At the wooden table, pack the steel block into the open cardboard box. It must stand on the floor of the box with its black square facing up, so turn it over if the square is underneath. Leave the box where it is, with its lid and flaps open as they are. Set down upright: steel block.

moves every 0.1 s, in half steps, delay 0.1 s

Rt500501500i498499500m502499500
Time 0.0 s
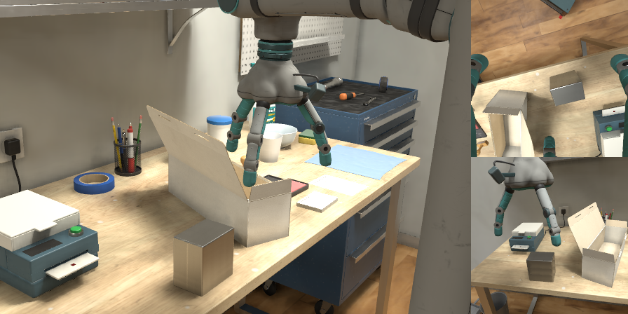C518 R515578493500600500401500484185t500394679i591553679m409553679e569510401

Rt500497498i495497501m505497501
Rt500497498i481489506m519489506
Rt500499498i481489505m519489505
Ri481489505m519489505
Rt500503501i487492502m513492502
Rt500505501i490494500m510494500
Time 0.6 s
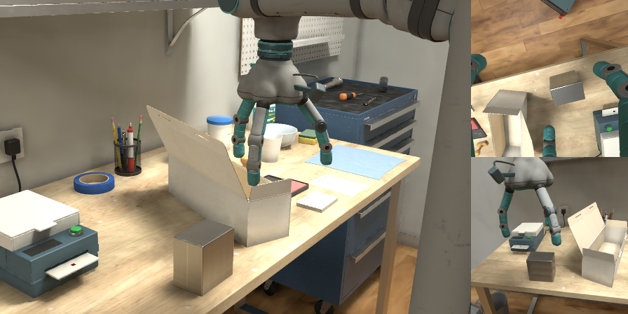C518 R515578493500600500401500484158t500394677i570540685m430540685e569510401

Rt500506501i493496499m507496499
Rt500508501i494497499m506497499
Rt500511501i493497499m507497499
Rt500513501i493496499m507496499
Ri494496498m506496498
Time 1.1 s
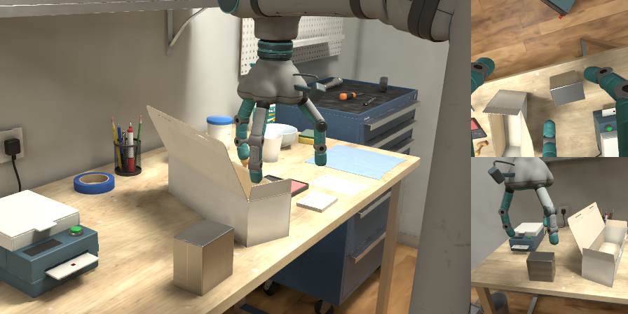C518 R514578493500600500401500484132t500406679i558533684m442533684e569510401

Rt500505500i495497498m505497498
Ri495497498m505497498
R489506501503506501500i495497498m505497498
R473518506505516502500i495497497m505497497
R453532510509528500500t500499500
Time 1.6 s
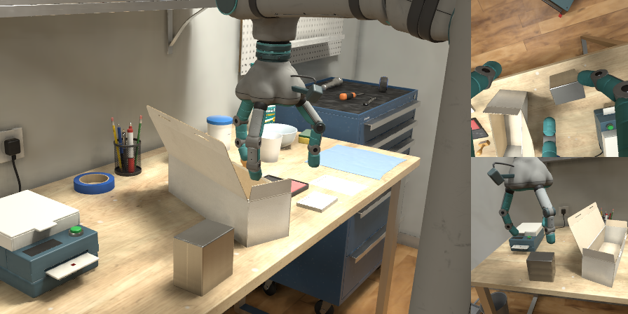C518 R513579493500600501401500487114t500413679i549528681m451528681e569510401

R434544514513538499500
R422552516516542500500
R416556518516546500500
R414556519517546497500
R414558519516544496500
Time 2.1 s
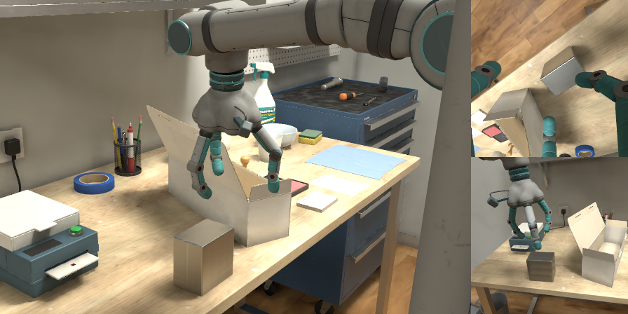C518 R494592498504599513403501525110t500413679i546527679m454527679e560514405

R423560518514540497500
R440560515512534498500
R463554512510524497500
R483548510506516499500
R494532506504508500500
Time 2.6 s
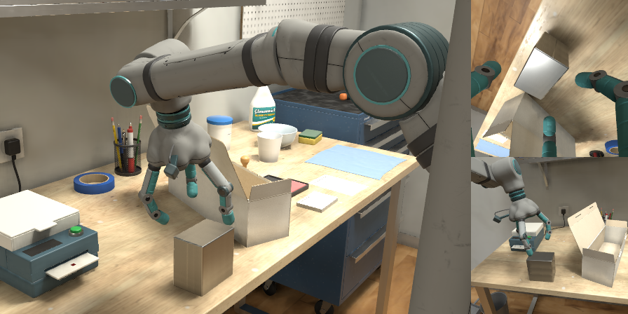C518 R478607502514597520416501554110t500413679i546527679m454527679e544523412

R501514502
hold
R500498500
hold
hold
R495522496511500491500
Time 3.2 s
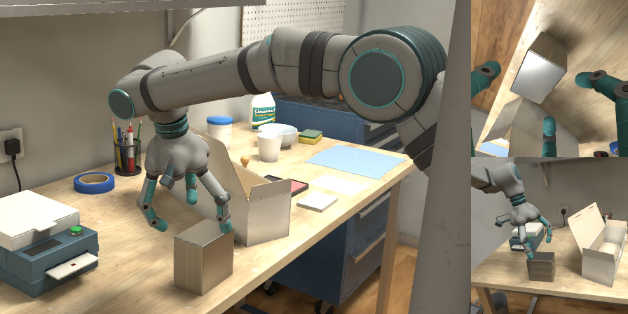C518 R478610502514597522417500556110t500413679i546527679m454527679e543525412

R490544490527500483500
R489560488536500475500
R493560492542500472500
R501562497540500473500
R506554503536500478500
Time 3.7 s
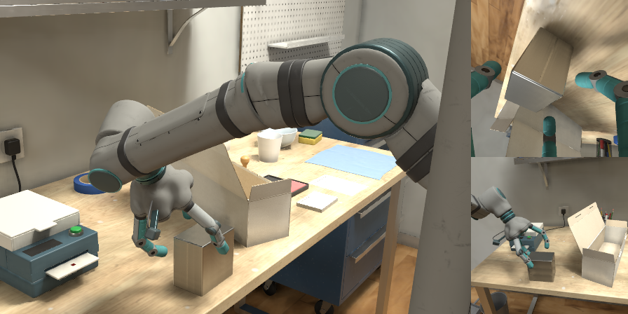C518 R476623501532583546417501556110t500413679i546527679m454527679e537528408

R515544510523498485500
R519532513514498492500
R511516508
R504506503
hold
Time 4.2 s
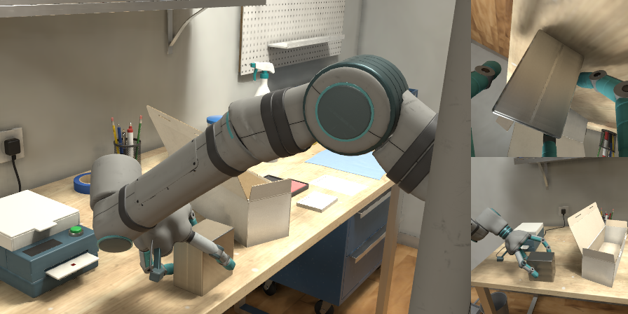C518 R480631504539571559417500556110t500413679i546527679m454527679e533533408

R502500499
Rt500518500i489494500m511494500
Rt500525501i490494501m510494501
Rt500524500i490494501m510494501
Ri489494500m510494500
Rt500510498i489493499m511493499
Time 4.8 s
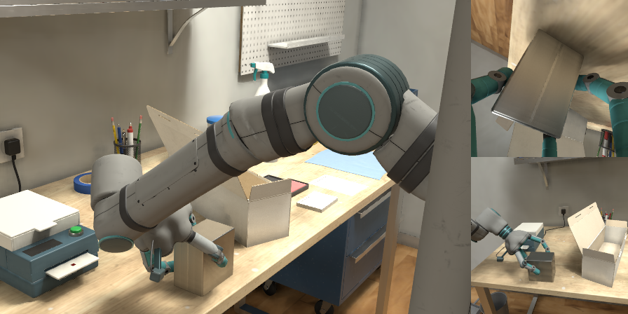C518 R480631504539571559417500556083t500434680i538522680m462522680e533533408

Rt500515497i488491498m511492498
Rt500519496i488488496
Rt500524495i487485494
Rt500527494i490482493
Rt500529494i492479493
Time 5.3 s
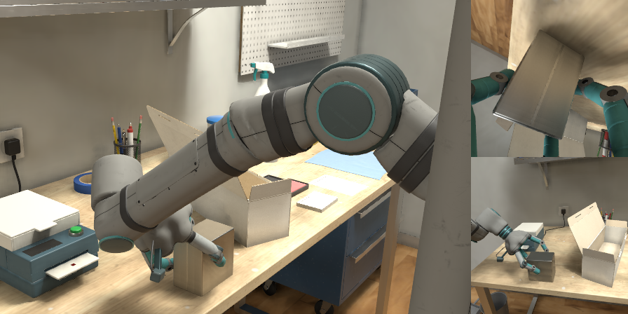C518 R480631504539571559417500556072t500436679i529522681m470522681e533533408

hold
hold
R500478500495502503500t500504501i500493498
R498458501490504506500t500506501i500489496
R497452502480508514500t500509501i501486496
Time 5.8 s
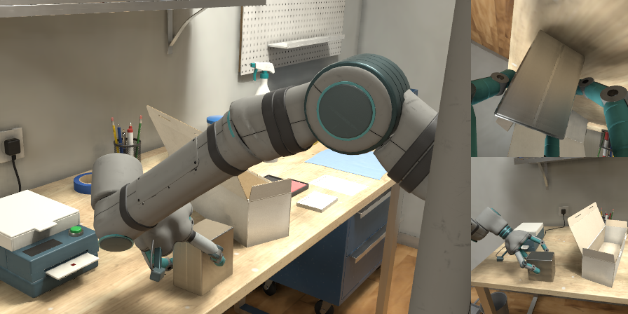C518 R480630504539572558417500556073t500437679i531522681m471523681e533532408

R496462497471512521500t500516500i498485495
R494466497466514526500t500523497i494485494
R494472497466514526500t500528495i490485494
R495478498466514529500
R496482497467516530500
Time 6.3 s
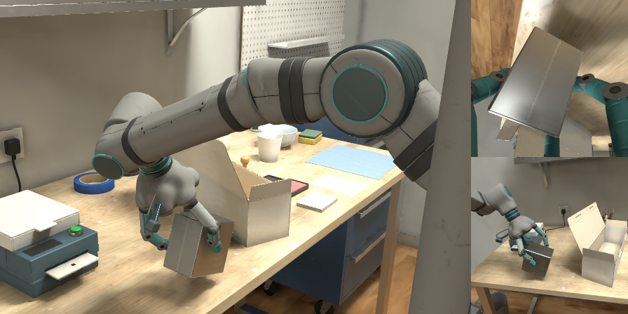C518 R478621502528590534424499564072t500434680i533518679m474522680e538528411

R496484497467516530500
R498490497467516530500
R498492497469516531500
R498496497470516533500
R500500496471514535500
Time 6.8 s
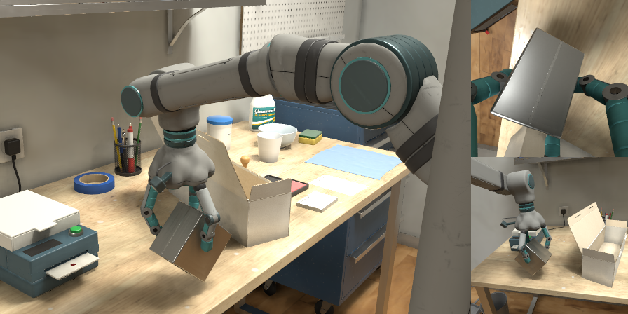C518 R476619500502600502434500575072t500436680i533519679m473523680e542528418

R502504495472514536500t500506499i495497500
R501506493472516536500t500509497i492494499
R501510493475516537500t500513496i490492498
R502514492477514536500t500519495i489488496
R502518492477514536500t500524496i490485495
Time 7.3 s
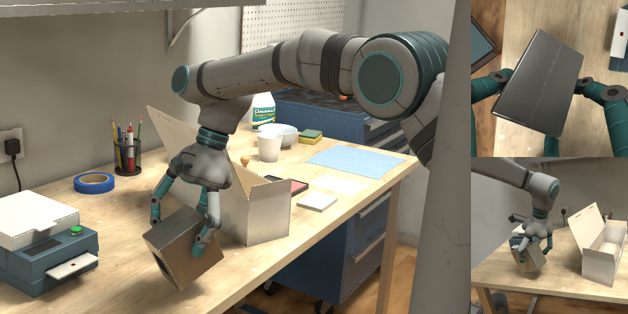C518 R474620498468593480446499584072t500434678i529521680m472521680e550527424

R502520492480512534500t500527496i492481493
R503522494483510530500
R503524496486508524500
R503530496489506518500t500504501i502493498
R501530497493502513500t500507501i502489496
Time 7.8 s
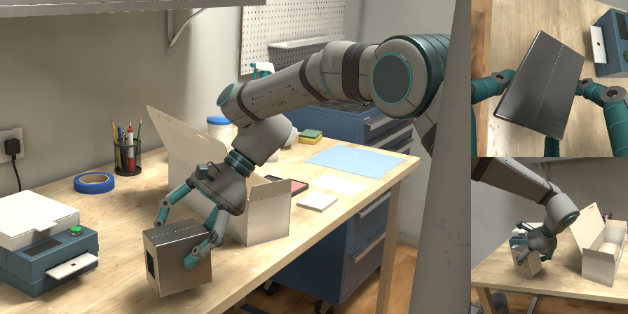C518 R474625496441575471455500589071t500437678i528522680m472523680e556528429

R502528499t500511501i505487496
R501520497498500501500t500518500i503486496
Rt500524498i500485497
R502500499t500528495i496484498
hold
